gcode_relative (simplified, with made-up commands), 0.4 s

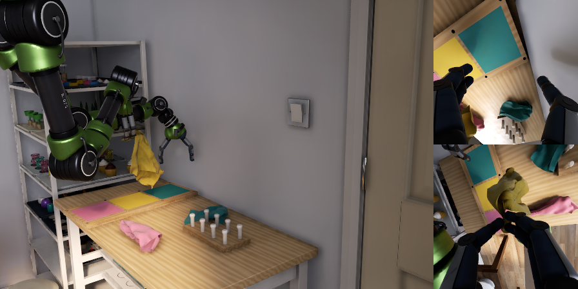R 446 89 1100, 19 17 -97, -13 -97 -19, 0, tips 0 -11 146, 12 6 147, -12 4 147. L 707 196 947, 0 0 -100, 89 -46 0, 111, tips 0 65 146, 12 -63 147, -12 -64 147. Base. Camera -204 -1303 1383, 59 78 -21, 80 -60 -3

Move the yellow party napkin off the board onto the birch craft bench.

T1 G91 G1 X-2.5 Y-15.4 Z-1.3 A-0.5 B-0.2 C-0.8 S0.0
T2 G91 G1 X-1.8 Y3.7 Z0.8 A0.0 B0.0 C-0.2 S100.9
T2 M100 (thumb) 0.0 -8.2 0.1
T2 M100 (index) 0.0 8.1 -0.3
T2 M100 (middle) 0.0 7.6 -0.2
